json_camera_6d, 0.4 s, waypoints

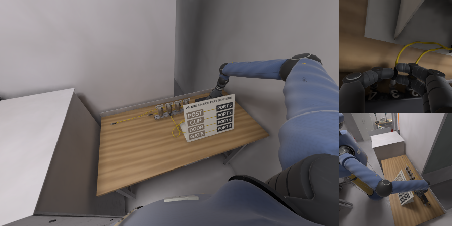R 378 -66 1117, -20 75 63, -88 14 -45, 3, tips 0 -15 158, 15 10 159, -15 11 160. Base. Head -15 48. Camera 850, 0 -66 -75
{"arm": {"position": [0.378, -0.066, 1.117], "rotation": [0.428, 0.645, -0.633, -0.881, 0.144, -0.450], "gripper": 0.003, "thumb": [0.000, -0.015, 0.158], "index": [0.015, 0.010, 0.159], "middle": [-0.015, 0.011, 0.160]}, "base": [0.000, 0.000, 0.000], "head": [-0.262, 0.839]}

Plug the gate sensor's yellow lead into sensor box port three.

{"arm": {"position": [0.377, -0.070, 1.118], "rotation": [0.429, 0.646, -0.631, -0.881, 0.145, -0.450], "gripper": 0.000, "thumb": [0.000, -0.002, 0.150], "index": [0.015, 0.000, 0.153], "middle": [-0.015, 0.000, 0.153]}, "base": [0.000, 0.000, 0.001], "head": [-0.261, 0.839]}
